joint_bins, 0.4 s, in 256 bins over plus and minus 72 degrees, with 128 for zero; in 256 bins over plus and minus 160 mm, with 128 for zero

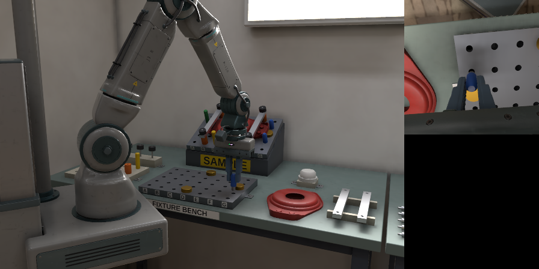R joints 6 22 16 126 -10 33 -21, 453 55 73, 0 0 -100, -61 79 0, 16. Torso joints 500. Base. Camera -140 -925 455, 44 87 -22, 90 -45 0

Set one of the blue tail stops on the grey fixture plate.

128 129 128 128 128 127 128 0 128 128 128 128
